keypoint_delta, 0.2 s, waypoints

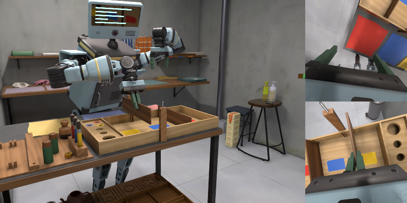R -69 245 1008, 25 87 -43, -86 0 -51, 5. L 44 96 1470, 0 100 0, -76 0 -65, 110. Base. Camera 377, 0 21 98, 100 1 0

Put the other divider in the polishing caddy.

R511504507496500497504500502 L500500500501500499500500501 B499500500
